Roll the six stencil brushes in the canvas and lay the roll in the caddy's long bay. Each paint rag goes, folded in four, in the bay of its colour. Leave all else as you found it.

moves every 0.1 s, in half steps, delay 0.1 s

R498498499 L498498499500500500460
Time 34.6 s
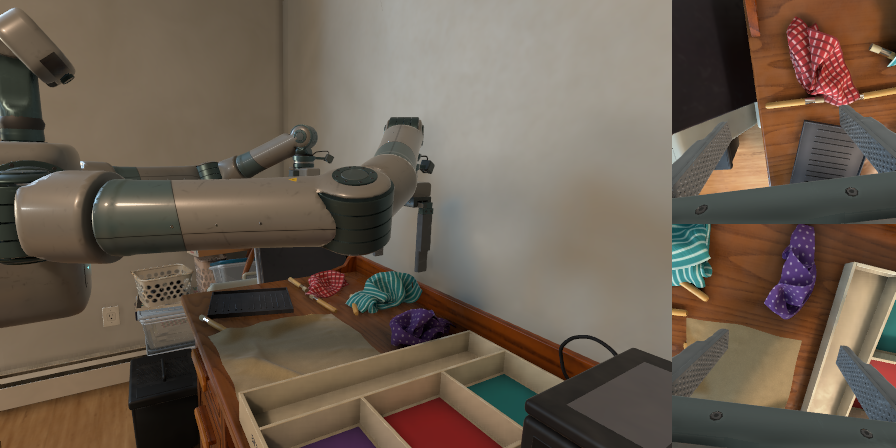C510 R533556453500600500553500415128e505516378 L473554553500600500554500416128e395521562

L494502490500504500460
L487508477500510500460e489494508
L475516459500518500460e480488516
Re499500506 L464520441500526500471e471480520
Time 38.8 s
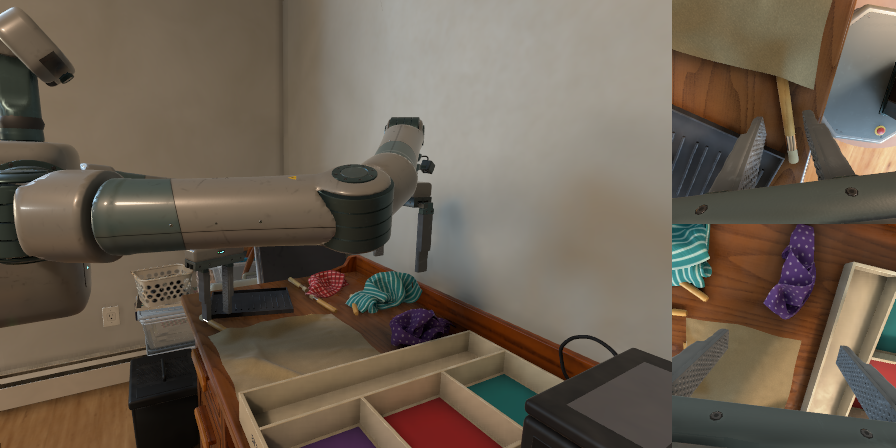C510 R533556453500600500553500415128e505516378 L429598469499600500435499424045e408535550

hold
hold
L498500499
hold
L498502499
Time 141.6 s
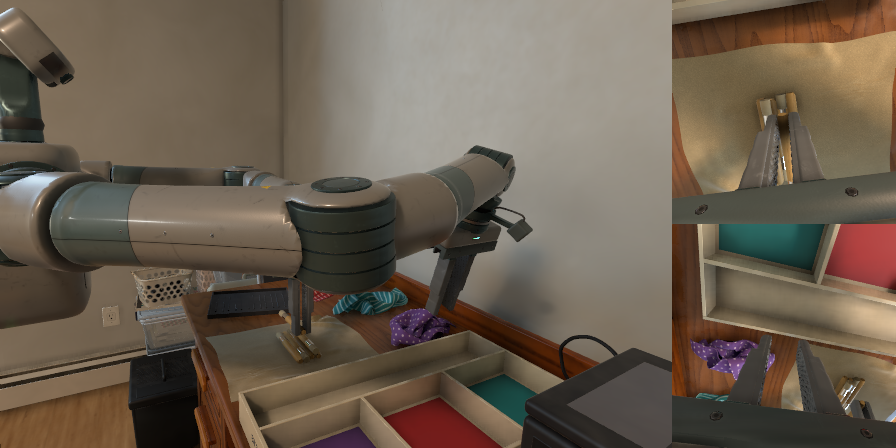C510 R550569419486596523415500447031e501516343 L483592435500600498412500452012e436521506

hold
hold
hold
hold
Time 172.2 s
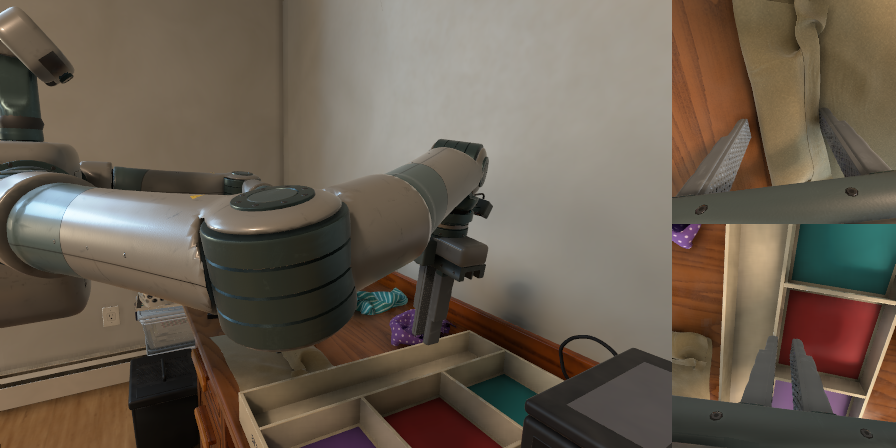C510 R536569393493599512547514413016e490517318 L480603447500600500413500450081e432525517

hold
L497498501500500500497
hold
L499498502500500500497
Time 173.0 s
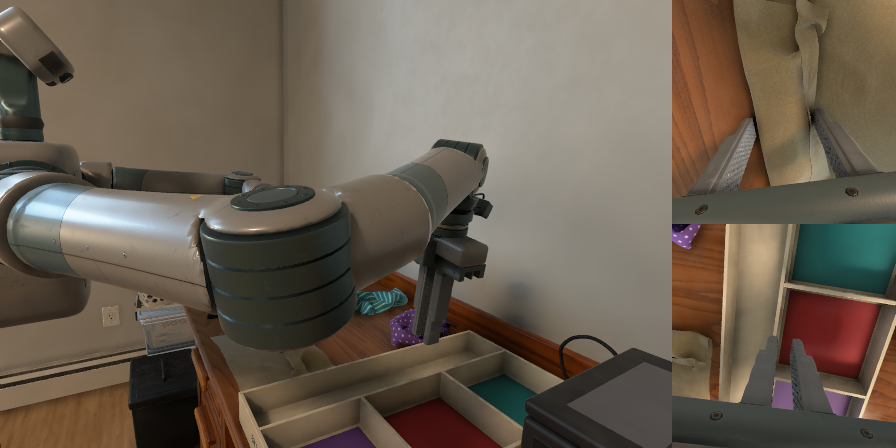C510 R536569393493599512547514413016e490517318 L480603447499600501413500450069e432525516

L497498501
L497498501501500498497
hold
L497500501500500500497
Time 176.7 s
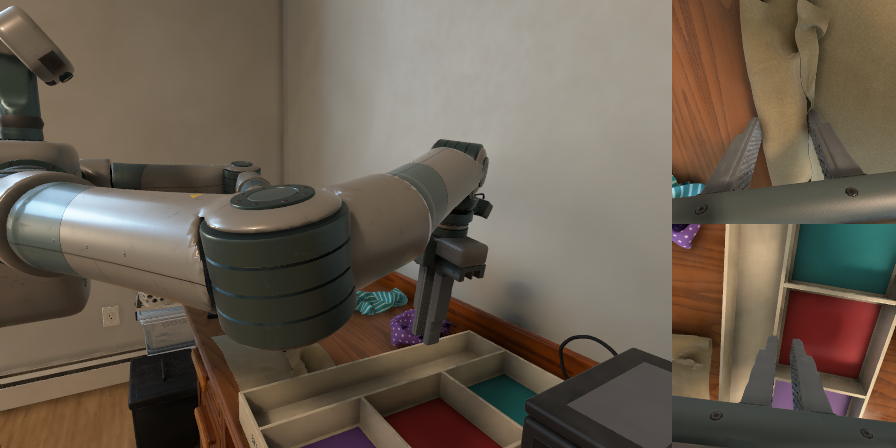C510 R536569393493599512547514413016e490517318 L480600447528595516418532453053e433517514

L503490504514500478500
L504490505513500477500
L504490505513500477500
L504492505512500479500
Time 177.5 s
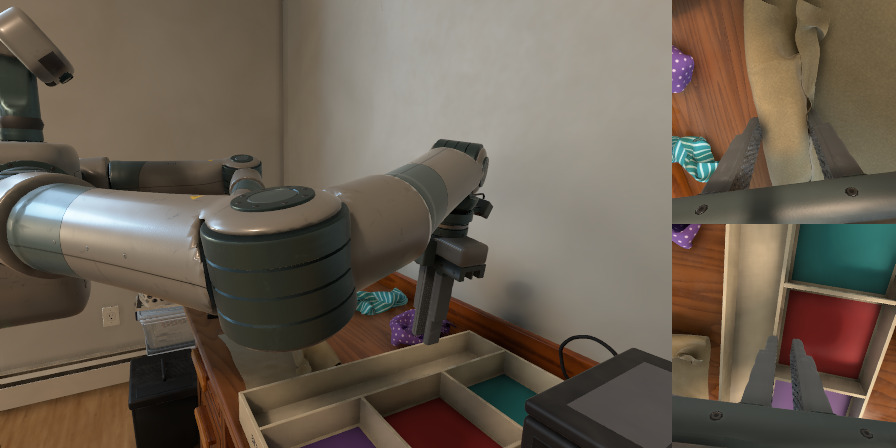C510 R536569393493599512547514413016e490517318 L482598448548583528428556459053e435514509

hold
hold
hold
L499496502502500496500
L503496504505500491500
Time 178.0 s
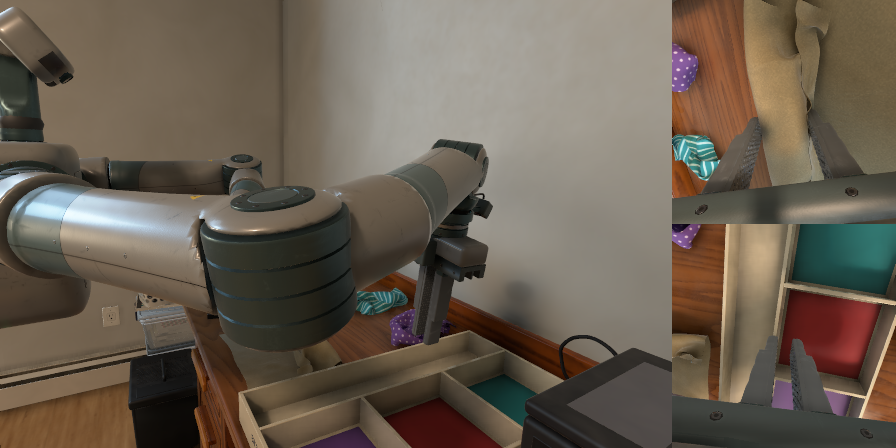C510 R536569393493599512547514413016e490517318 L482598448550582529429557459053e435514508

L506494506507500488500
L510492508509500484500
L514492508511500481500
L516492509513500477500
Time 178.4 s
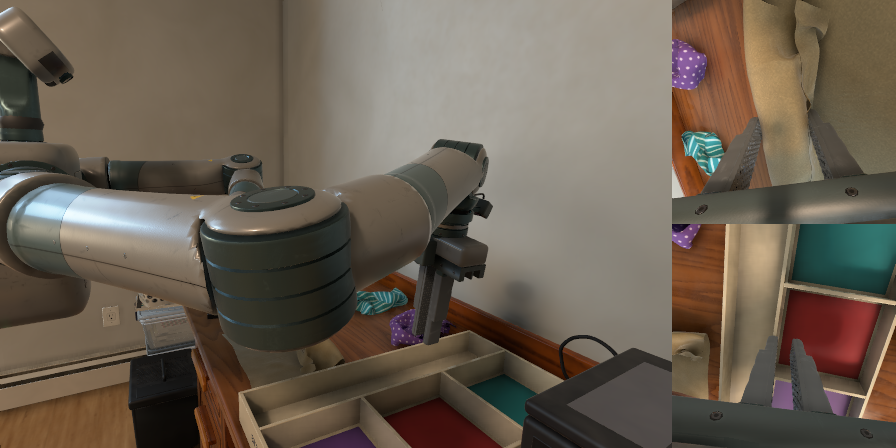C510 R536569393493599512547514413016e490517318 L484597449556576532434565462053e436514505

L517490511513500475500e508498468
L517490511513500475500
L517490511513500475500
L517492511515498476500
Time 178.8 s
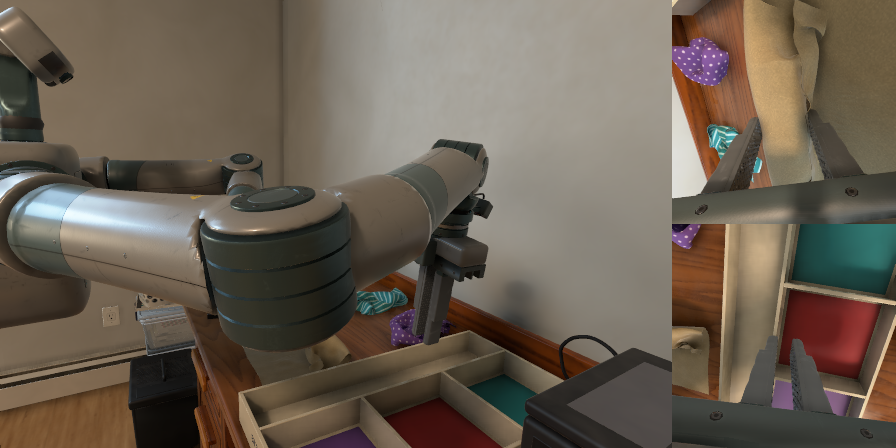C510 R536569393493599512547514413016e490517318 L487596451566566537443575467053e437514501

L517492511514500478500
L518492512513500477500
L518492512512500479500
L514494512511500481500
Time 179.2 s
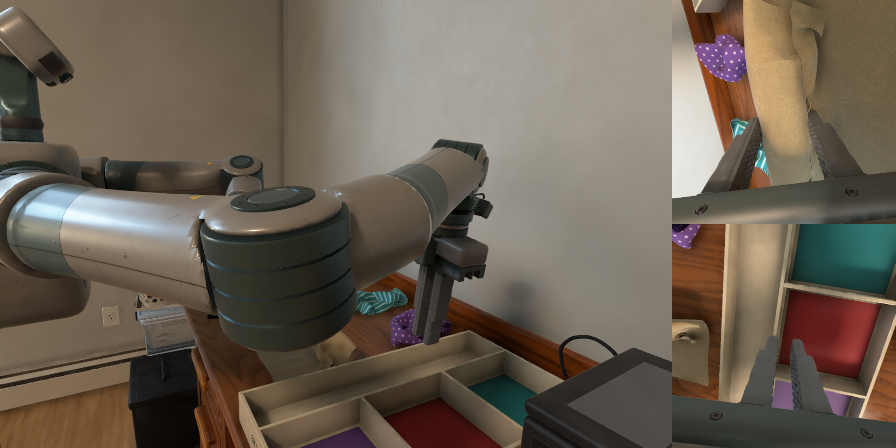C510 R536569393493599512547514413016e490517318 L491595453575550543456586475053e439516496

L510496510509500484500
L508496507507500488500e502518492
Le501520498
hold
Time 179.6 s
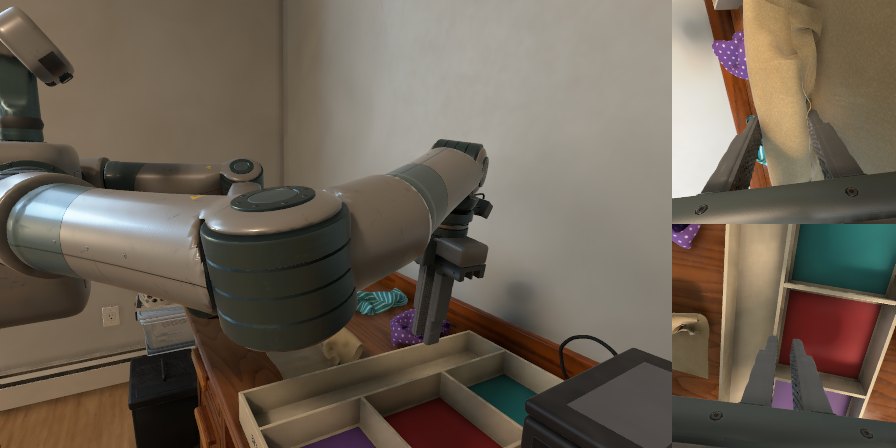C510 R536569393493599512547514413016e490517318 L494594455579541545464591479053e439518494

hold
hold
hold
R497496501500500500539
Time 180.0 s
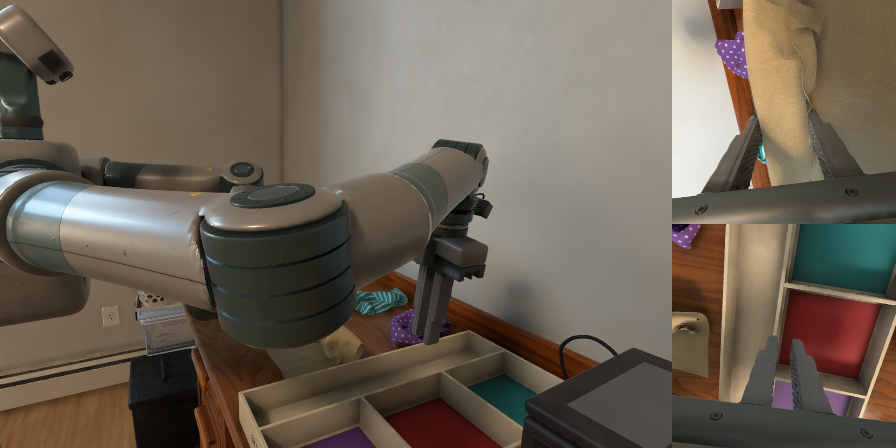C510 R536569393493599512547514413016e490517318 L494594455579540546465592480053e439519494

R500494509498506499500
R504492518496512500500
R506492531493522501500
R506490540489530503500
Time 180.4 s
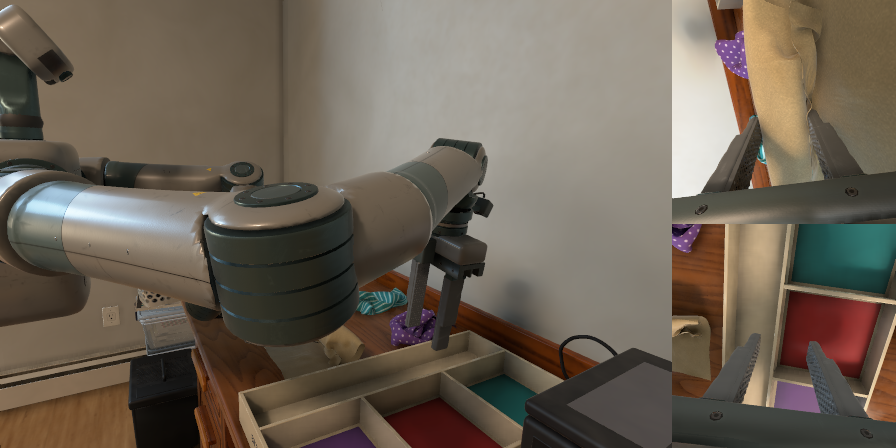C510 R537569395494599510543512411055e492516322 L494594455579540546465592480053e439519494

R503490549489536503500
R500490555487540502500
R496490557487542502500
R492490557487542502500
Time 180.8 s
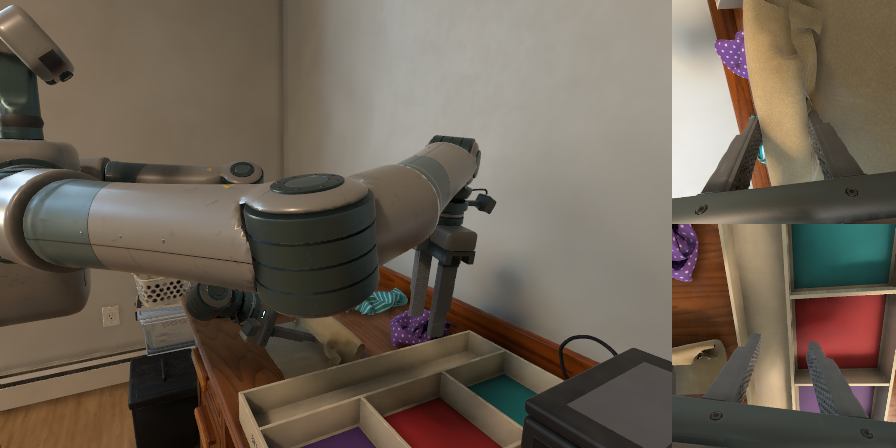C510 R538567404493600505521506402055e497515332 L494594455579540546465591480053e439519494

R487494557486542504500
R483496557486542504500
R479496555485542503500
R477496554486542501500
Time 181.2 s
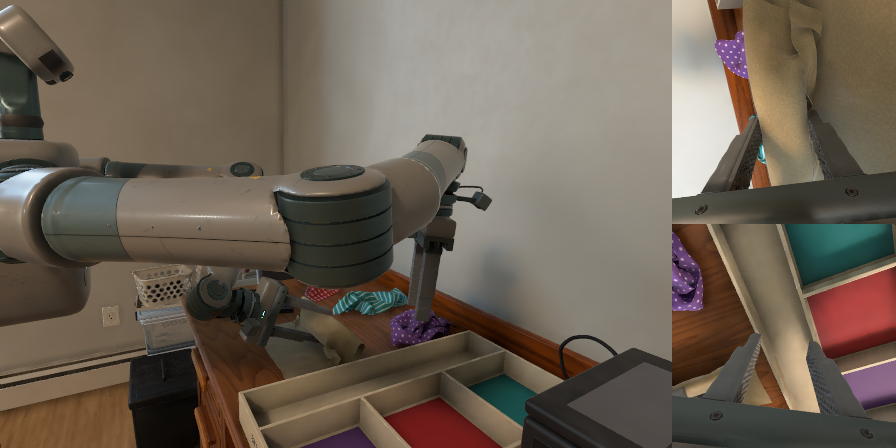C510 R536567414491600498494497400055e501514344 L494594455579540546465591480053e439519494

R473498554486542501500
R468498553486542504500e510476560
R462502552485542506500e510470565
R459506555483542507500e507476566
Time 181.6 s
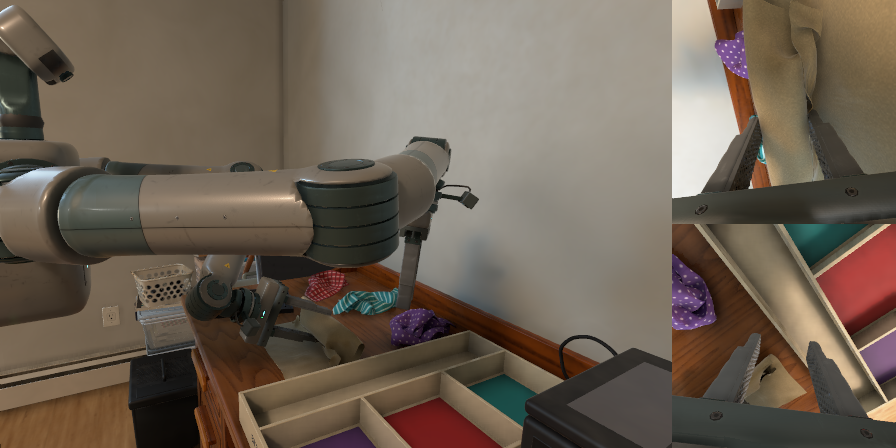C510 R531567424487599491468488406055e503510355 L494594455579540546465591480053e439519494

R452512554483540507500e506476567
R448518553483540507500e504480564
R442522552483540507500
R437526552484540507500
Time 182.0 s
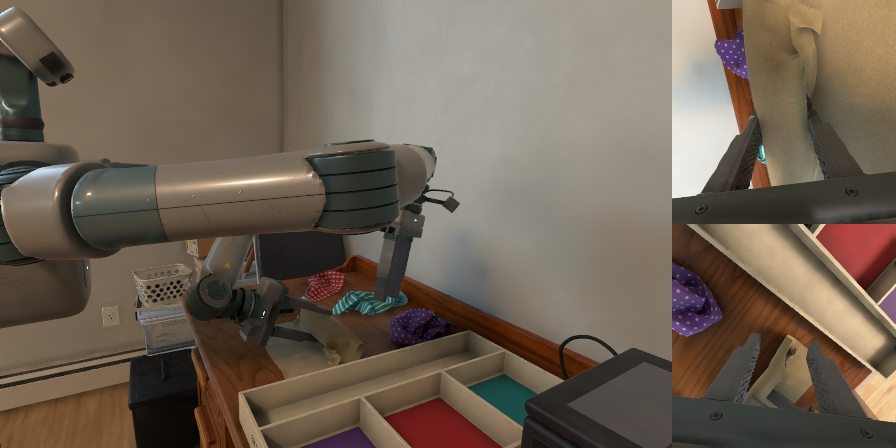C510 R524569433481597485448477418055e504506364 L494594455579540546465591480053e439519494

R433530552484540507500
R430534553484540507500
R432534549484538507500
R435530544485534506500
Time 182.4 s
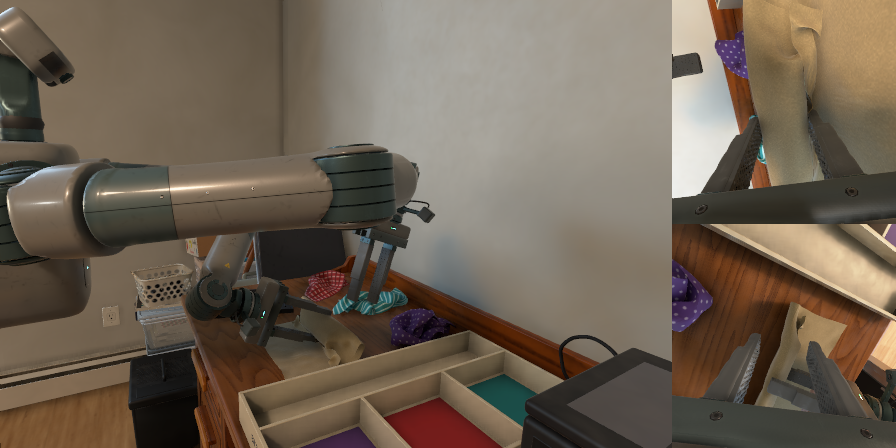C510 R512575442472594481430467437055e504509374 L494594455579540546465591480053e439519494

R448524533488526505500
R461516524494518503500
R477508513496510503500
hold
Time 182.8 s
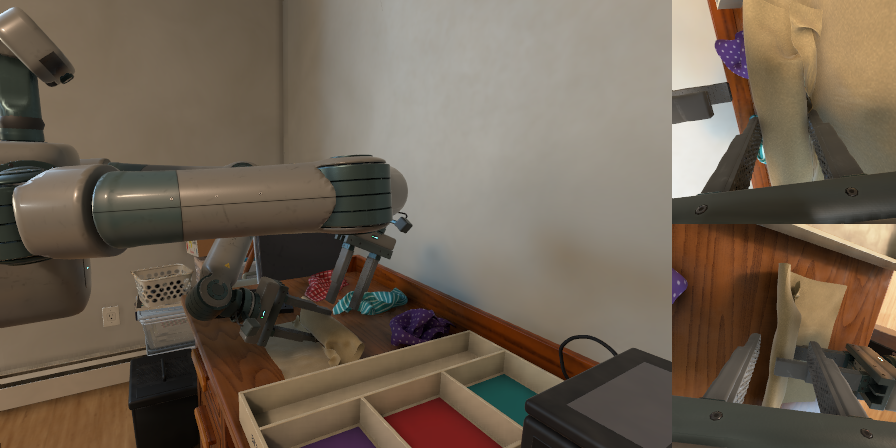C510 R502580449465591479421460454055e504512381 L494594455579540546465591480053e439519494

hold
R497498501
hold
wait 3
R497500501501500498491
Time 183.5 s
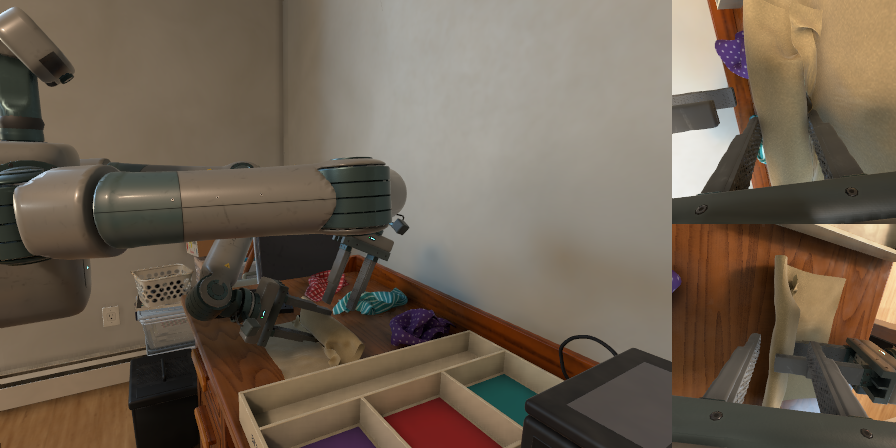C510 R502580450465591479421459455055e504512381 L494594455579540546465591480053e439519494

R496504500
R494508499
R492510498
R492512498
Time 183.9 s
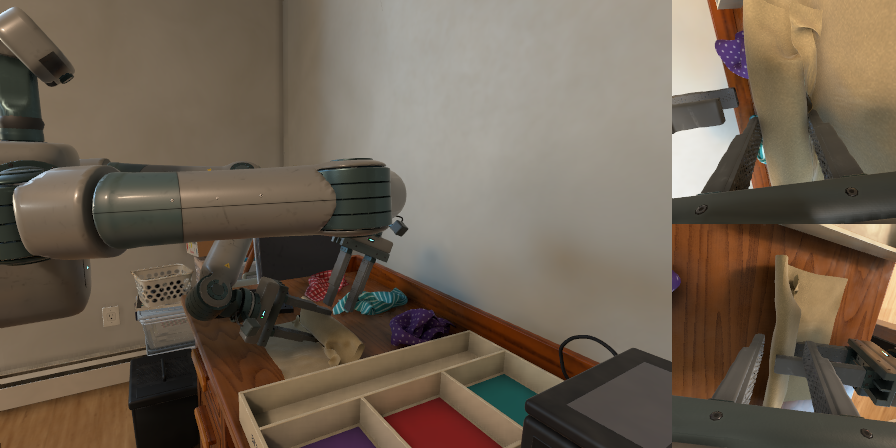C510 R501582449465591479421460455046e504512381 L494594455579540546465591480053e439519494

R492510498
R492510498
R492510498
R493510496
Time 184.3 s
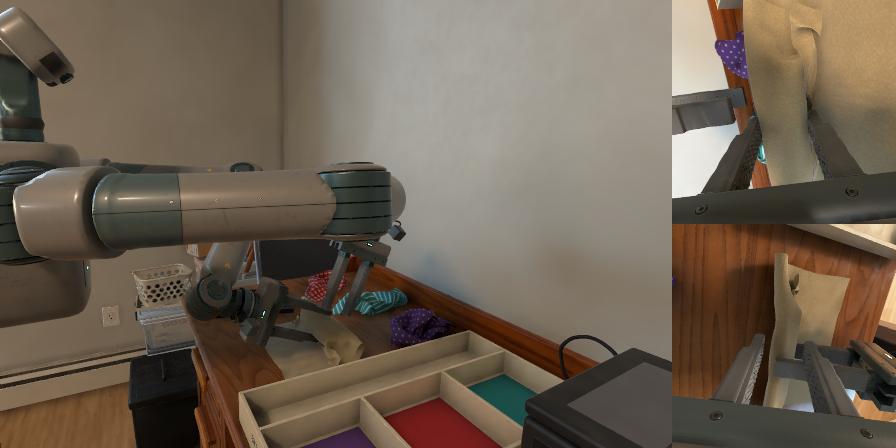C510 R500584449465591479421460455046e505514380 L494594455579540546465591480053e439519494

R493510496
R493510496
R492510498
R494510499
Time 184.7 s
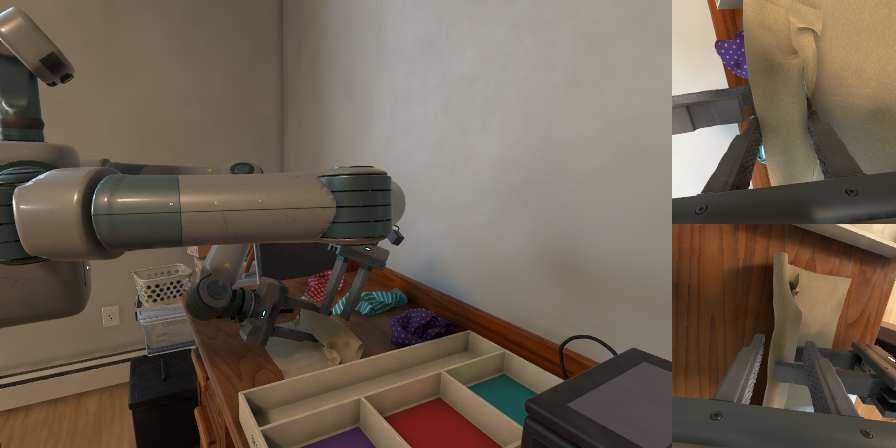C510 R499586448465591479421460454046e505515379 L494594455579540546465591480053e439519494

R494510499
R494510499
R491510500
R491510500
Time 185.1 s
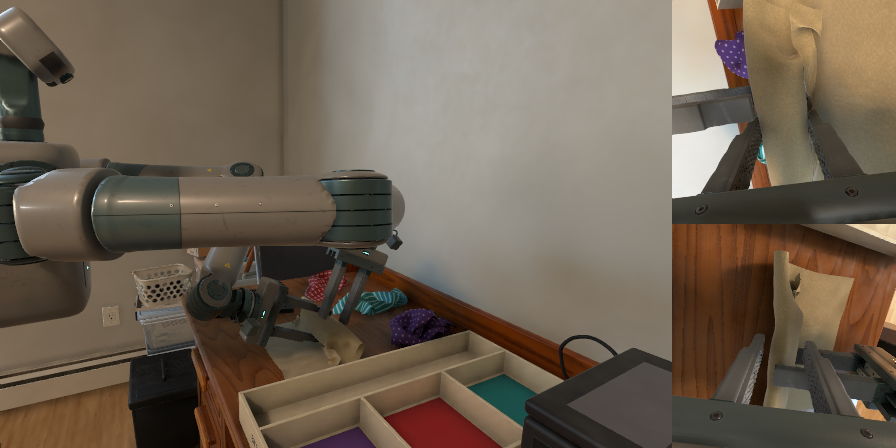C510 R498589448465591479421460455046e505516379 L494594455579540546465591480053e439519494

R492510498e501502507
R492510498
R492510498
R493510496
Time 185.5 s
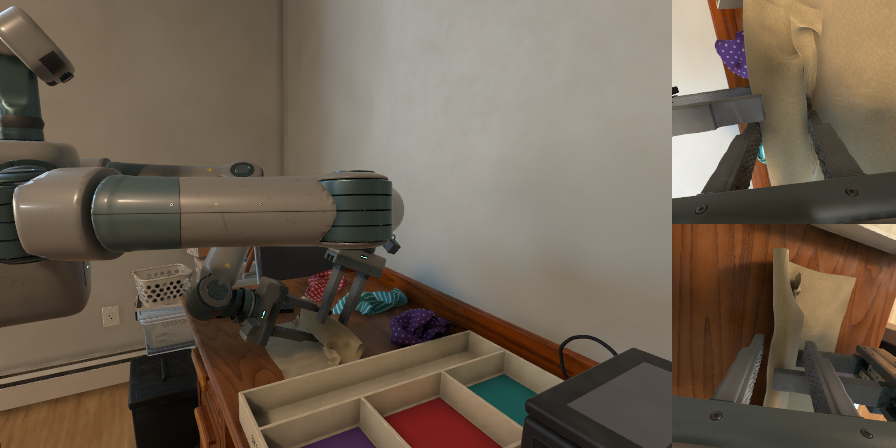C510 R497591448465591479421460454046e505517379 L494594455579540546465591480053e439519494

R493510496
R493510496
R492510498
R492510498
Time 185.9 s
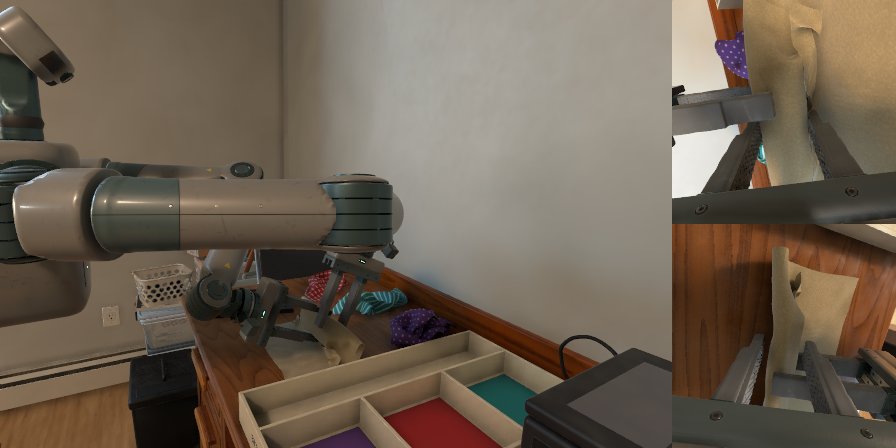C510 R497593447465591479421460455046e505517378 L494594455579540546465591480053e439519494

R492510498
R493510496
R493510496
R493510496
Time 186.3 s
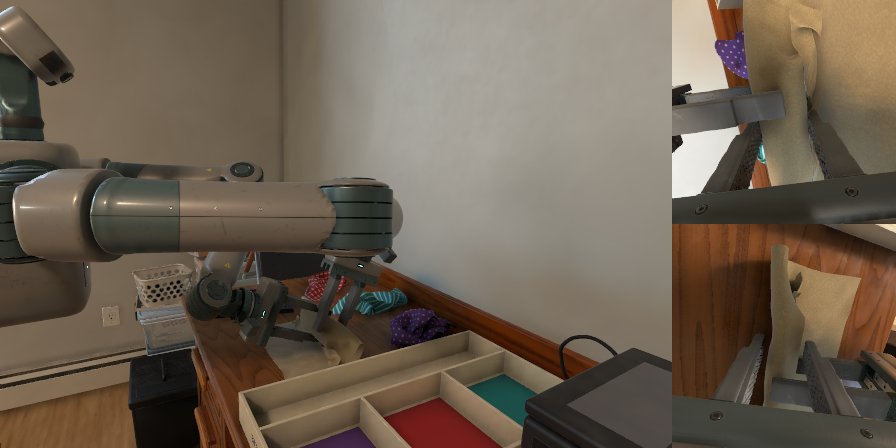C510 R496595446465591479421460455046e505519377 L494594455579540546465591480053e439519494

R493512496
R495512497
R494510499
R492510498
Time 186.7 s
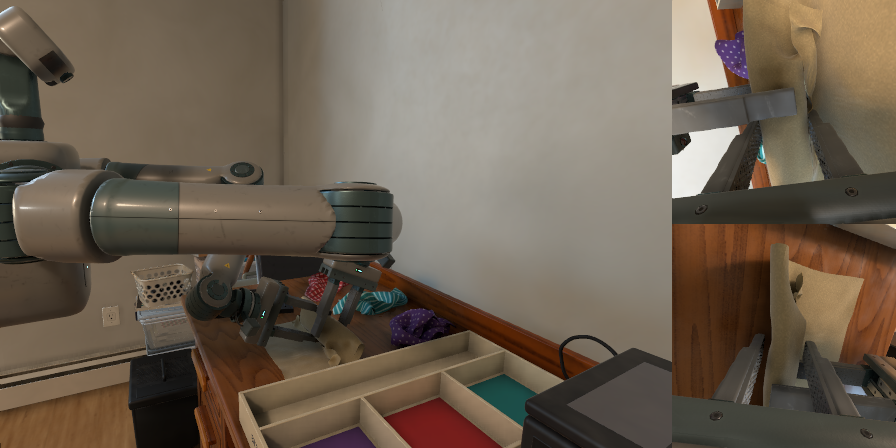C510 R495598446465591479421460455046e505520377 L494594455579540546465591480053e439519494

R492510498
R495508497
hold
hold
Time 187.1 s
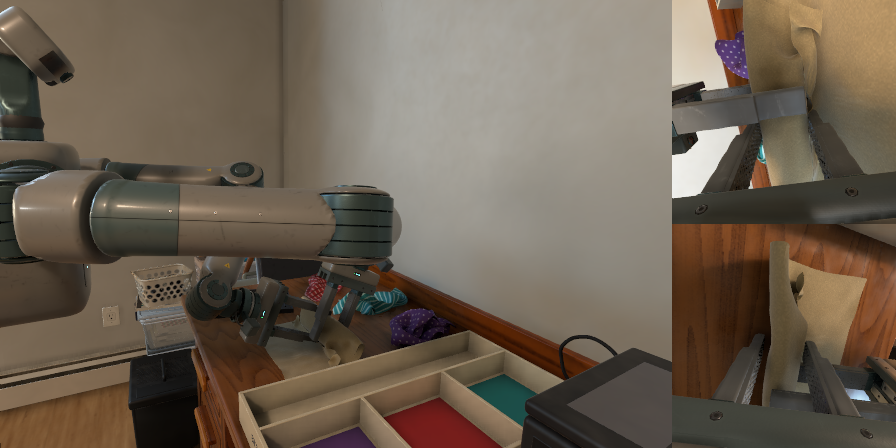C510 R494599445465591479421460455046e505521377 L494594455579540546465591480053e439519494

hold
hold
R496498500500500500497
hold
R497498501500500500497
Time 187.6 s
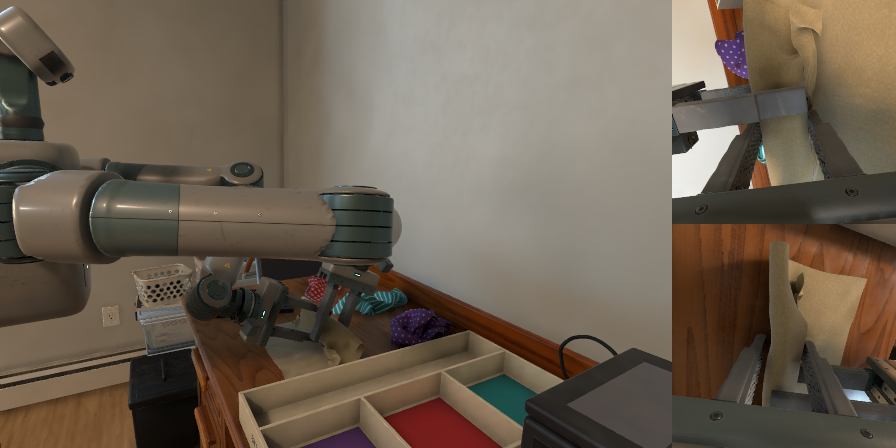C510 R494599445465591479421459454043e505521376 L494594455579540546465591480053e439519494

hold
R497498501500500500497
hold
R497498501500500500497
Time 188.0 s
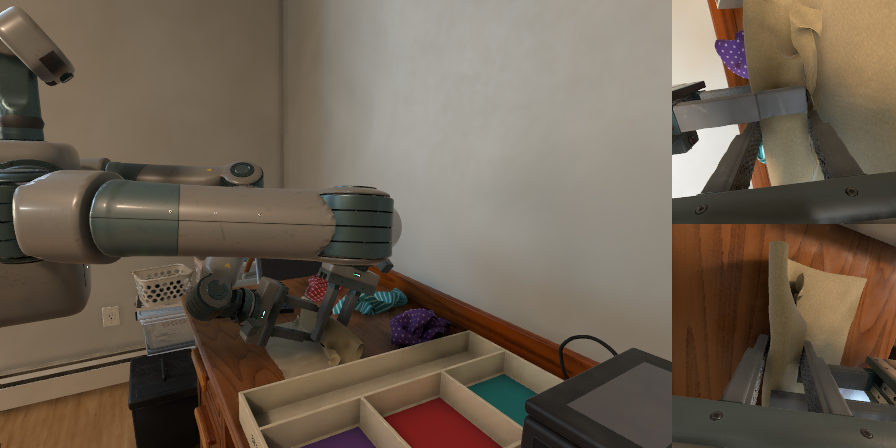C510 R494599445465591479421459454037e505521376 L494594455579540546465591480053e439519494

hold
R498498499500500500497
hold
R497498501500500500497
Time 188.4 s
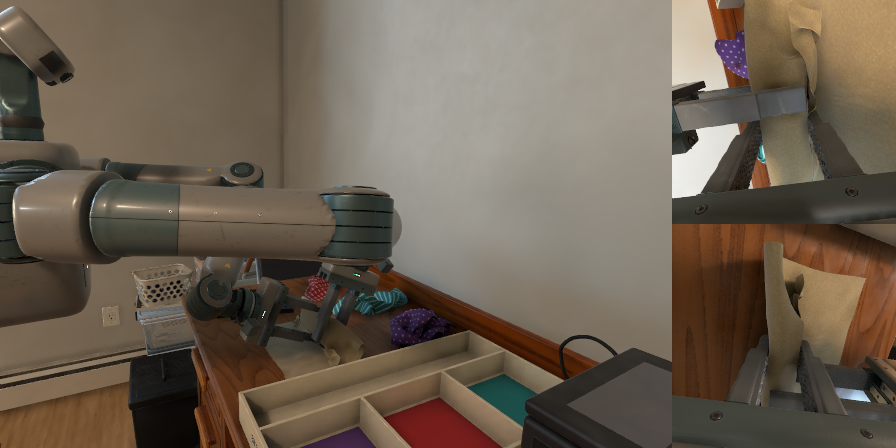C510 R494599445465591479421459454032e505521376 L494594455579540546465592480053e439519494

hold
R499500502500500500497
hold
hold
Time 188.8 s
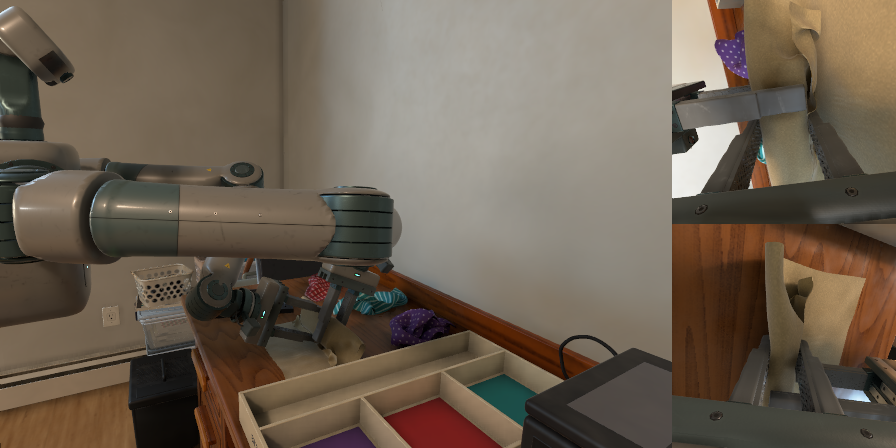C510 R494599445464591479421459454029e505522377 L494594455579540546465592480054e439519494

hold
R497498501
hold
hold
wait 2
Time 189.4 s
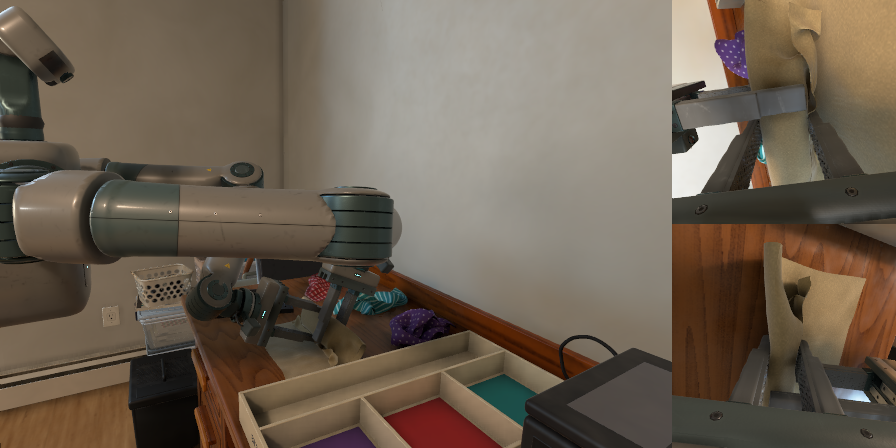C510 R494599445465591479421459454028e505522377 L494594455579540546465591480054e439519494

hold
hold
hold
hold
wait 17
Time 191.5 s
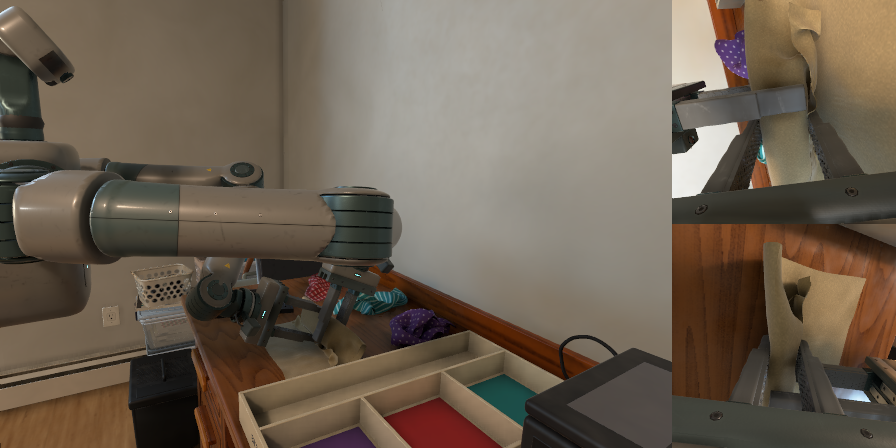C510 R494599445465591479421459454028e505522377 L494594455579540546465591480054e439519494

R497494501 L498492499
R498490499 L498488499
R498490499
hold
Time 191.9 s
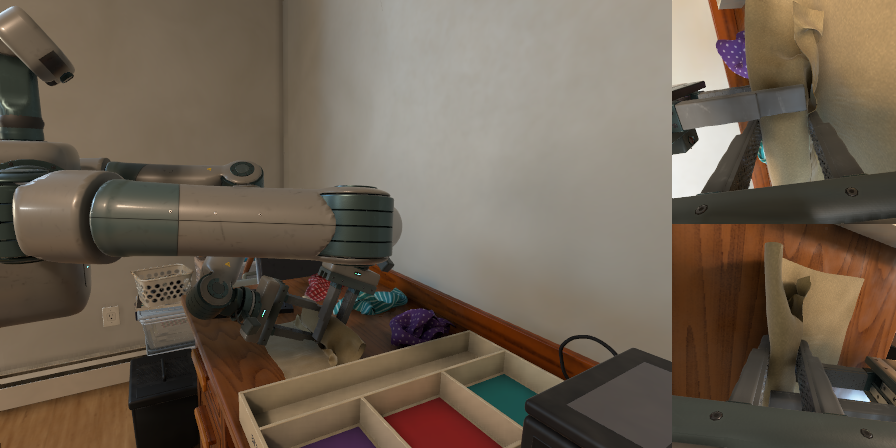C510 R494598445465591479421459454028e505521376 L494593455579540546465591480054e439518494

L497496501
hold
hold
L497498501500500500514
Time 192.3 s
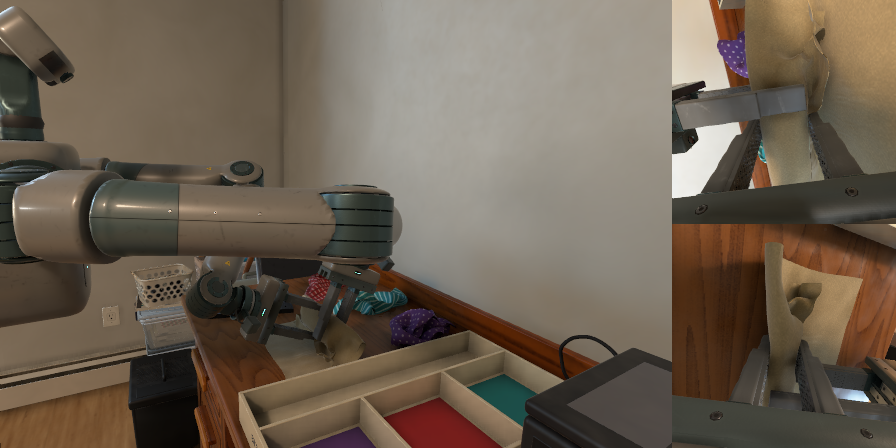C510 R494598445465591479421459454028e505521376 L494593455579540546465591480053e439518494

L497498501500500500512
R497498501499500497497
hold
R497498501500500500500
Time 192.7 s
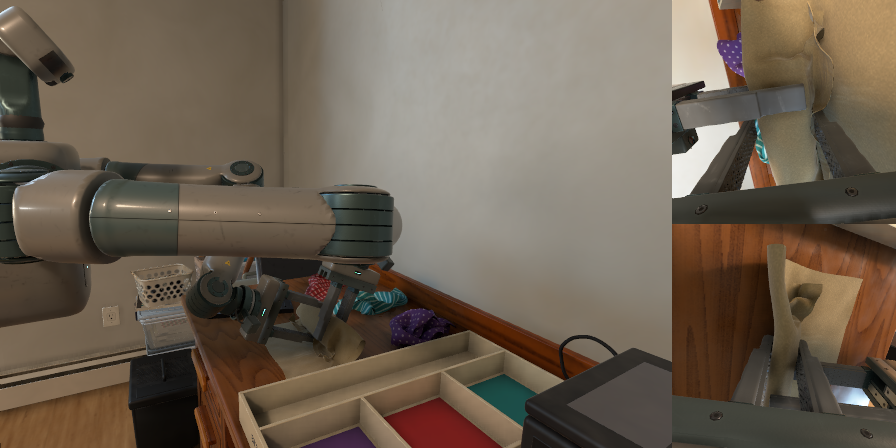C510 R494598445465591479421460455026e505521376 L494593455579541546465591480066e439518494

hold
R498498499500500500497
R497498501500500500508
R496498500500500500508
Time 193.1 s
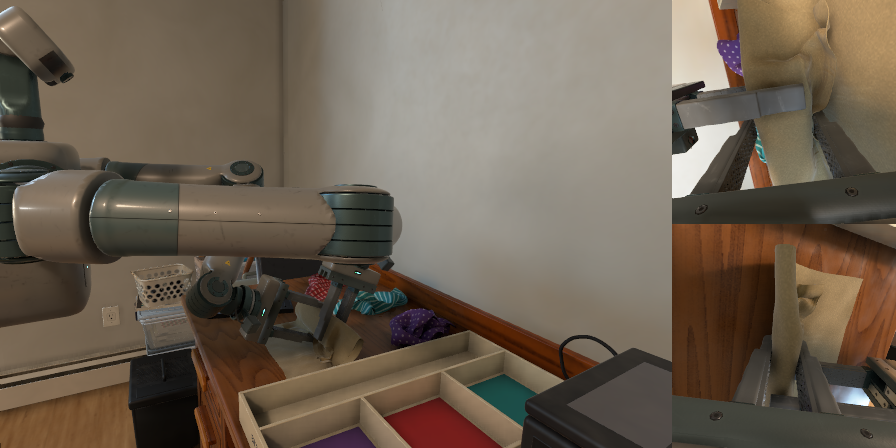C510 R494598445465591479421459455025e505521376 L494593455579541546465591480066e439518494

hold
hold
hold
L492496498
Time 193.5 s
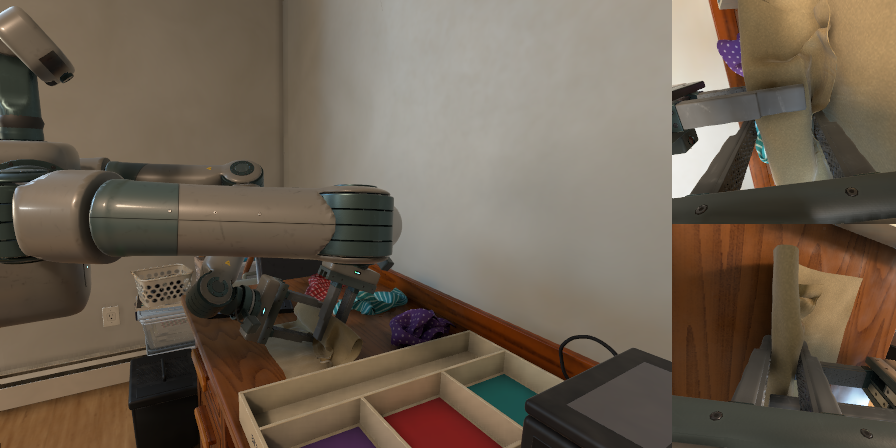C510 R494598445465591479421459455026e505521376 L494593455579541546465591480066e439518494

L486494492
L479492488
L475490487
L472488485
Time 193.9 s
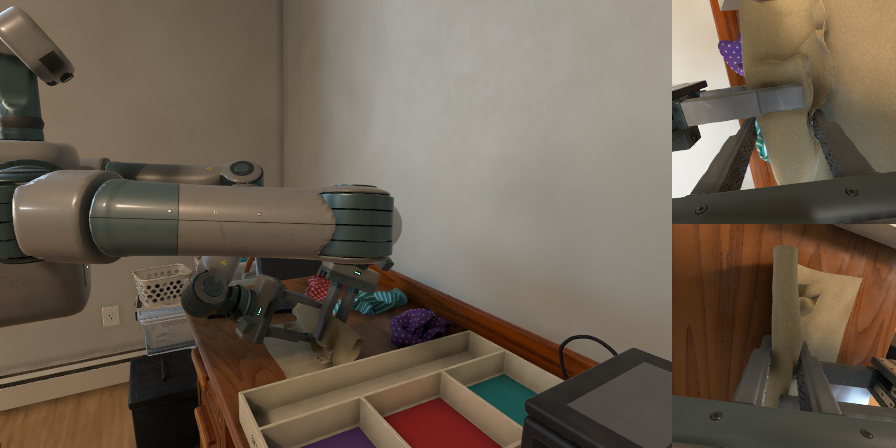C510 R494598445465591479421459455024e505521376 L491592453579541546465591480065e439518493

R497498501500500500508 L471488486
R497498501500500500508 L472486485e502494488
Re502500505 L474486486e503494486
R498498499500500500508 L474484486
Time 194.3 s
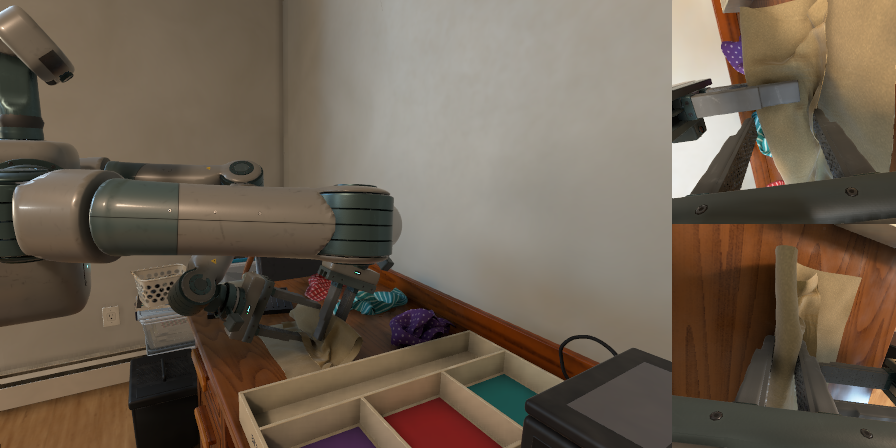C510 R494598445465591479421459455022e505521376 L487590451579541546465591480065e439518492

L473484487
L476486489
R499500502 L483488493
L490492497
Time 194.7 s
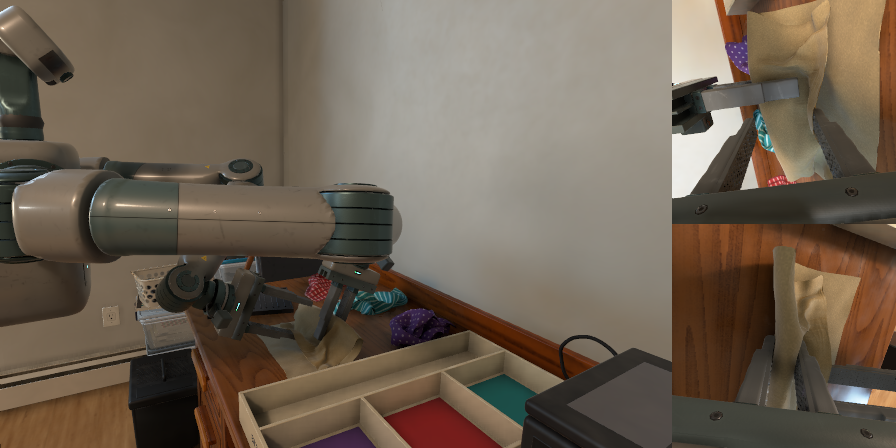C510 R494598445464591479421459455022e505521376 L482587448579541546465591480065e440517489

L494496499
hold
hold
hold
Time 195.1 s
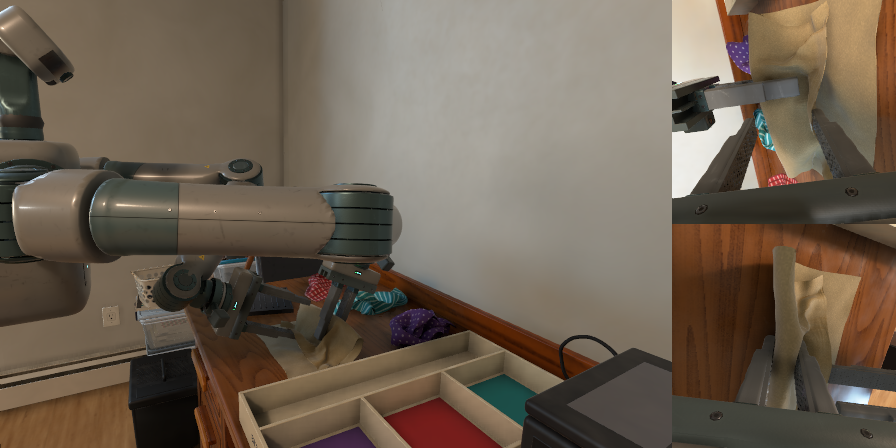C510 R494598445464591479421459455022e505521377 L482587448579541546465591480065e440517489

hold
hold
hold
hold
